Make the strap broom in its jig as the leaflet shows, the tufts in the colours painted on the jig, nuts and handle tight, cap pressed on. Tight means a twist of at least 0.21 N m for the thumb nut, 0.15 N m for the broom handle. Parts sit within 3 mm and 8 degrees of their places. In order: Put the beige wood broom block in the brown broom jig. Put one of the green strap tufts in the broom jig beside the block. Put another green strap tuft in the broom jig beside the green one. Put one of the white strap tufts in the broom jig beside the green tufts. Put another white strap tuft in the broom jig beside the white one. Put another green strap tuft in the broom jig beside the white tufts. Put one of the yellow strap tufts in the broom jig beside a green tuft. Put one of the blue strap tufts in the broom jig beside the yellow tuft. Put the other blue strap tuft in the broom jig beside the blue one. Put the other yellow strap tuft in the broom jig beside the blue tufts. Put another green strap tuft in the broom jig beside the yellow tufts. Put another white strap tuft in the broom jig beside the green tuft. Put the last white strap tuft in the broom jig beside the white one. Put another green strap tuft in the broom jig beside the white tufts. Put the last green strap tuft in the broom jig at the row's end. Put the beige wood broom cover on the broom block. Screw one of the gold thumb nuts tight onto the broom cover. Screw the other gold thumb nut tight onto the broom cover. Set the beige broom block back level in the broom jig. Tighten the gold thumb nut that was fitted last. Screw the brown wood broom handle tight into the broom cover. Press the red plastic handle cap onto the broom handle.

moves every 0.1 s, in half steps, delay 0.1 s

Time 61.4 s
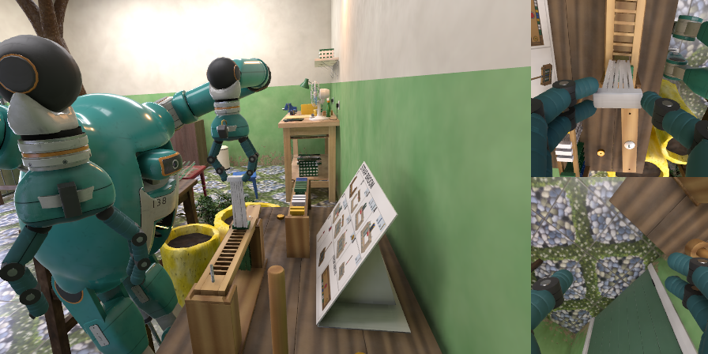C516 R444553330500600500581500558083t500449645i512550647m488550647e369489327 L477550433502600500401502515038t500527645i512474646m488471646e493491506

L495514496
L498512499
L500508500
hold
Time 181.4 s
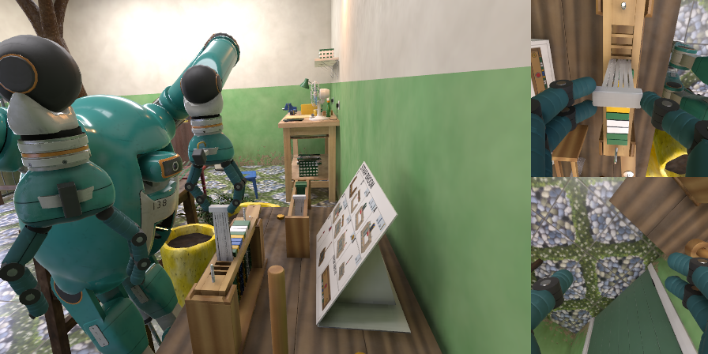C516 R444553330500600500581500558083t500449645i512550647m488550647e369489328 L472558399503600501401503516038t500526645i512471647m488472646e472477470

L498544499e502514488
L498546499
L498548499
L499548502
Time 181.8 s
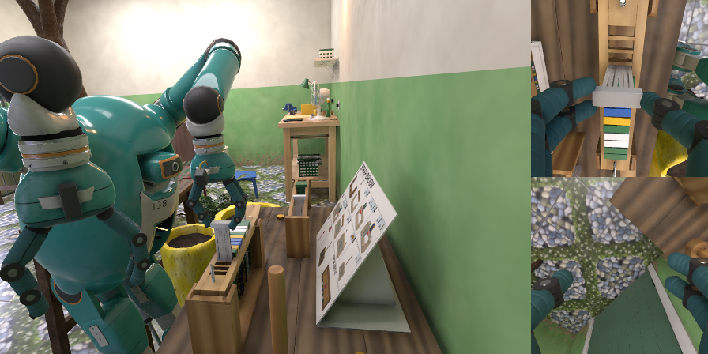C516 R444553330500600500581500558083t500449645i512550647m488550647e370489328 L471566399503600501401503516038t500526645i512471647m488472646e473479469

L499550502
L498550499
L500542497
L500532497
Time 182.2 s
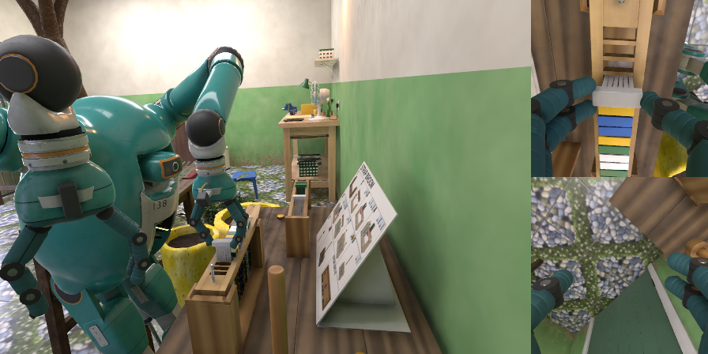C516 R444553330500600500581500558083t500449645i512550647m488550647e369489328 L471578399503600501401503516038t500526645i512471647m488472646e474486466

L500522500
L502516501
L500508500
hold
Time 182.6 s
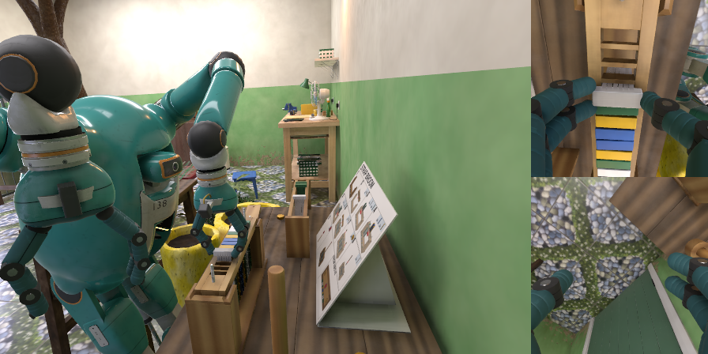C516 R444553330500600500581500558083t500449645i512550647m488550647e369489328 L471581399503600501401503516038t500526645i512471647m488472646e475488465

hold
Lt500493499i500506499m500507498
Lt500498500i500502500m500502500
Lt500501500i500499500m500499500
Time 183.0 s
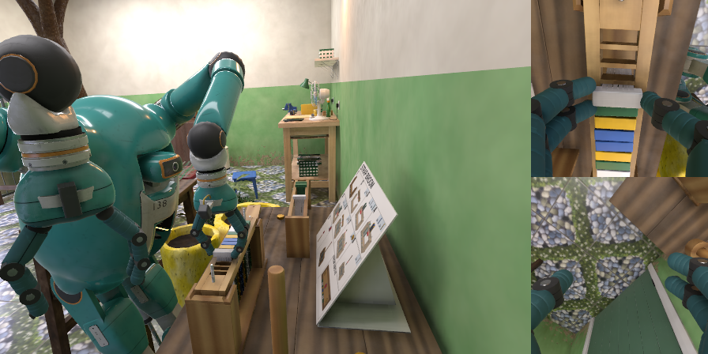C516 R444553330500600500581500558083t500449645i512550647m488550647e369489328 L471581399503600501401503516038t500527645i512471647m488472646e475488465

Lt500502499i500497500m500497500
Lt500503500i500496500m500496500
Lt500504500i500496500m500496500
Lt500508500i500494500m500493500
